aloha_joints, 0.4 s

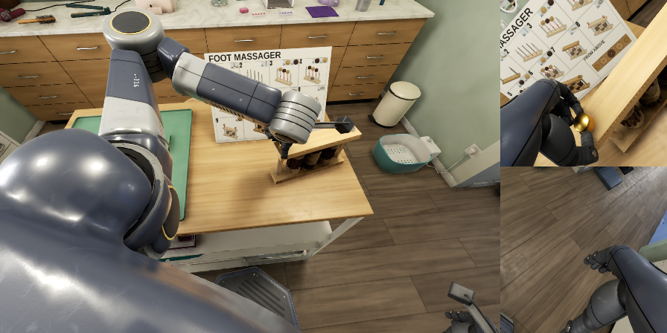R joints 35 -10 0 136 0 -100 0, 276 -329 888, -17 12 -98, 80 -56 -21, 96, tips 15 -12 123, 21 106 124, 4 106 125, -13 107 122, -28 104 102. L joints 39 100 -94 119 62 -95 112, 442 163 1017, 0 0 -100, -85 -53 0, 14, tips 17 -25 107, 17 -66 108, 7 -44 74, -10 -40 66, -22 -39 60. Torso joints 596. Base. Head 33 56. Camera 92 40 1446, 47 31 -83, 55 -83 0
[0.675, 1.750, -1.647, 2.070, 1.088, -1.663, 1.954, 0.15, 0.017, -0.025, 0.107, 0.017, -0.066, 0.108, 0.007, -0.044, 0.074, -0.010, -0.040, 0.066, -0.022, -0.039, 0.060, 0.615, -0.181, 0.000, 2.367, 0.001, -1.750, 0.001, 1.00, 0.015, -0.012, 0.123, 0.021, 0.106, 0.124, 0.004, 0.106, 0.125, -0.013, 0.107, 0.122, -0.028, 0.104, 0.102, 0.596, 0.000, 0.000, 0.000, 0.584, 0.970]

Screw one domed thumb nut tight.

[0.681, 1.751, -1.645, 2.074, 1.086, -1.655, 1.942, 0.00, 0.017, -0.031, 0.105, 0.019, -0.060, 0.105, 0.007, -0.044, 0.071, -0.010, -0.040, 0.063, -0.021, -0.040, 0.058, 0.615, -0.181, 0.001, 2.368, 0.002, -1.750, 0.000, 1.00, 0.015, -0.012, 0.123, 0.021, 0.106, 0.124, 0.004, 0.106, 0.125, -0.013, 0.107, 0.122, -0.028, 0.104, 0.102, 0.596, 0.000, 0.000, 0.000, 0.583, 0.969]
